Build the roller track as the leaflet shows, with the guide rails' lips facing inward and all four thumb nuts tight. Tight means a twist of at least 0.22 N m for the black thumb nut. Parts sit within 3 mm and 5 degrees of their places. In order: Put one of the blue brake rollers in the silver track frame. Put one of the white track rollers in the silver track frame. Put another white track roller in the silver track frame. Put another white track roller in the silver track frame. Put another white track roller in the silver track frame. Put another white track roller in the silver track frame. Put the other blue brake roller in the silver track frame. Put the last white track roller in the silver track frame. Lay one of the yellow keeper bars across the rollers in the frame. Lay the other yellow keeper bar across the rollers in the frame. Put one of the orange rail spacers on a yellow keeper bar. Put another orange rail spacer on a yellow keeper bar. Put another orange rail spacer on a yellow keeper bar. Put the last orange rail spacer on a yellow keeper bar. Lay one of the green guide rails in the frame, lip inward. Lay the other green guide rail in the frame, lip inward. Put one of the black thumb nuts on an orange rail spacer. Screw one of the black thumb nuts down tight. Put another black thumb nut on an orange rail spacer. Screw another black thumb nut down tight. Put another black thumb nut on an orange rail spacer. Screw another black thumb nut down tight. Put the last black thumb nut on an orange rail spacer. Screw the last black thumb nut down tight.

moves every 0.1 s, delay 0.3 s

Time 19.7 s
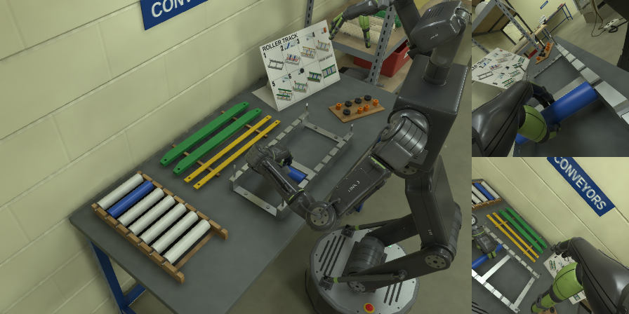C543 R593653551500600500411500547096t515488623i521606624m504606625r487607622l472604602e637629609 L548770522516597519440524424032t515476624i524429625m506429625r490457556l478458551e571738441

L501485500
L501483500
L502485501
L502490501
hold
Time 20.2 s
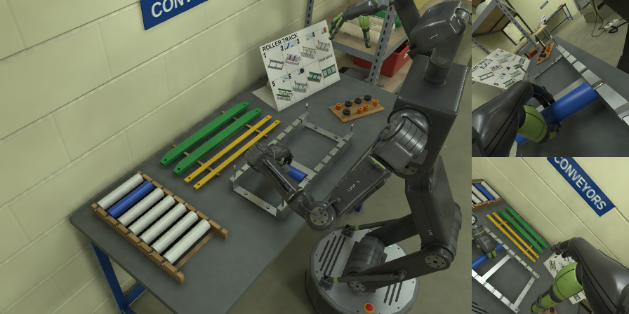C543 R593653551500600500411500547096t515488623i521606624m504606625r487607622l472604602e637629609 L548766522516597519440524424032t515476624i524429625m506429625r490457556l478458551e570737440

hold
hold
L501505500499501499500
L500511500
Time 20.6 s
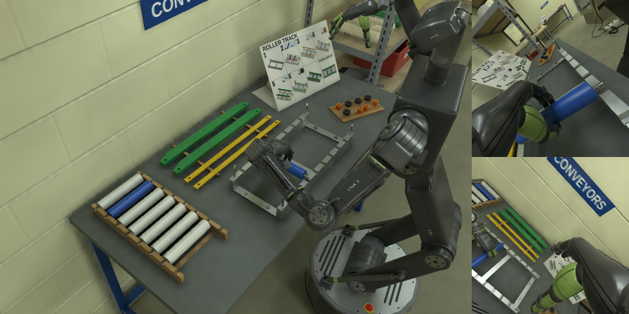C543 R593653551500600500411500547096t515488623i521606624m504606625r487607622l472604602e637629609 L548763522516597519440524424032t515476624i524429625m506429625r490457556l478458551e569736440

L500512501500501500500
L501510501
L502506500
hold
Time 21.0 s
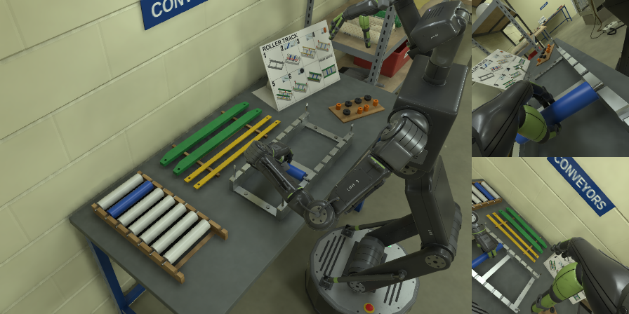C543 R593653551500600500411500547096t515488623i521606624m504606625r487607622l472604602e637629609 L547767522517597518439524425032t515476624i524429625m506429625r490457556l478458551e570737441

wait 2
L501499500t501490498i499505499m500504499
Lt500501500i500501500m500501500
Lt500502500i500498500m500498500
Lt500504500i500496500m500496500
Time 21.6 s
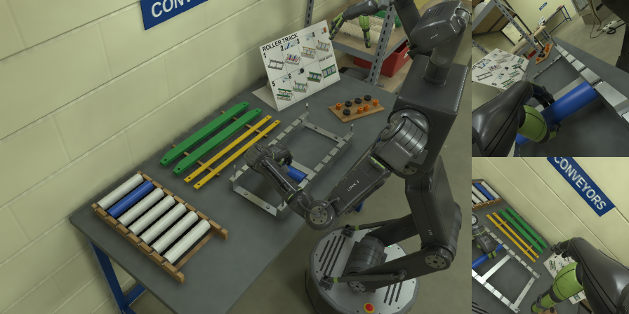C543 R593653551500600500412500547096t515488623i521606624m504606625r487607622l472604602e637629609 L548769522517597518439524425032t515476624i524429625m506429625r490457556l478458551e570738442

hold
Lm500498500r500500501
Lt500502500r500503503l500500503
Lr500502506l501502505
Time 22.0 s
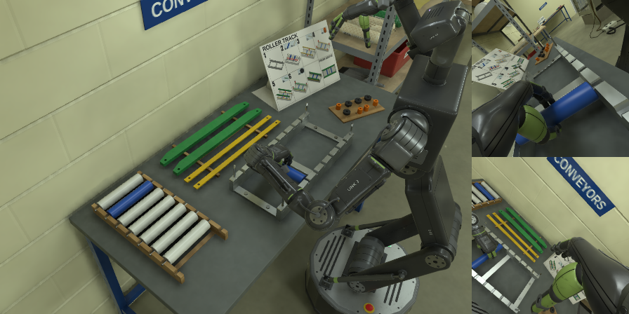C543 R593653551500600500411500547096t515488623i521606624m504606625r487607622l472604602e637629609 L548769522517597518439524425039t515480624i524426625m506426625r490457556l478458551e570738442

L501492500r500501504l501503504
L500480499r500500503l501502504
L499465499r500500502l500501504
L500452499r500500502l500500503
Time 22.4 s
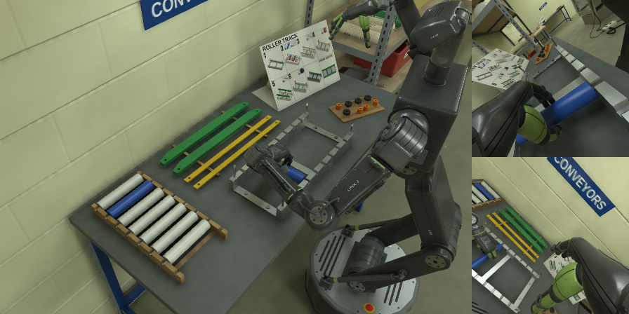C543 R593653551500600500411500547096t515488623i521606624m504606625r487607622l472604602e637629609 L548768522517597518439524425042t515482624i524424625m506425625r490460561l478460555e570737441

L501450490500496499500r500500502
L501457474500488499500r500500502
L501471463501481499500r500500502
L501485462502477499500r500500502
